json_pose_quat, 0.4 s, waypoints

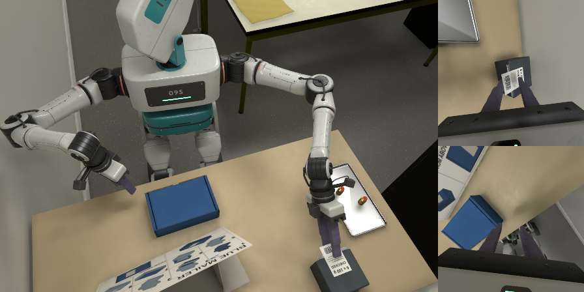R 411 -207 124, -2 17 -99, -65 -75 -11, 51. L 715 392 88, 69 11 -71, 70 10 70, 41. Base. Camera 913 -9 1057, -54 12 -84, 19 98 2
{"right": {"position": [0.411, -0.207, 0.124], "rotation": [0.075, -0.934, 0.347, 0.041], "gripper": 0.051}, "left": {"position": [0.715, 0.392, 0.088], "rotation": [0.247, 0.604, 0.701, 0.289], "gripper": 0.041}, "base": [0.000, 0.000, 0.000]}

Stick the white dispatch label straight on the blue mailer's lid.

{"right": {"rotation": [0.075, -0.934, 0.347, 0.040]}, "left": {"position": [0.714, 0.393, 0.090], "gripper": 0.001}}
